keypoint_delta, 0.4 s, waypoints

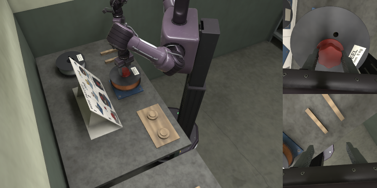R -147 951 1339, 0 100 0, 16 0 99, 75. L -98 1031 1035, 0 100 0, 80 0 60, 51. Base. Camera 1173, 0 77 64, 100 -1 0

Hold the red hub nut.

R500500500 L500499501503501444497501555 B500500500
